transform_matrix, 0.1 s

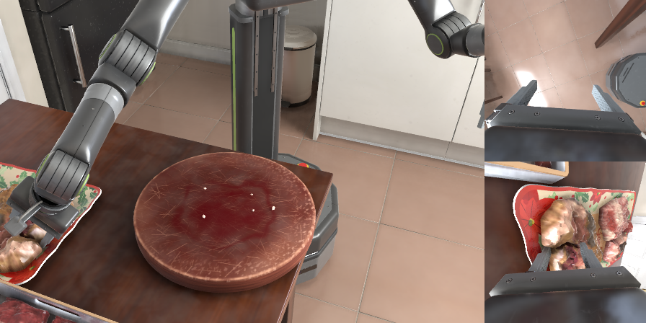R 434 -741 39, -39 -42 -82, -56 -60 57, 58. L 635 242 110, 19 -25 -95, -93 -35 -10, 110. Camera 1212 -646 754, -71 32 -63, 41 91 0
right matrix: 0.732 -0.562 -0.385 0.434 -0.681 -0.601 -0.418 -0.741 0.003 0.568 -0.823 0.039; gripper: 0.058
left matrix: 0.304 -0.933 0.191 0.635 -0.905 -0.346 -0.247 0.242 0.296 -0.098 -0.950 0.110; gripper: 0.110

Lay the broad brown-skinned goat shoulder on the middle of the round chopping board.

right matrix: 0.732 -0.559 -0.389 0.431 -0.681 -0.597 -0.424 -0.744 0.005 0.575 -0.818 0.035; gripper: 0.018
left matrix: 0.304 -0.933 0.192 0.636 -0.905 -0.345 -0.247 0.242 0.296 -0.099 -0.950 0.110
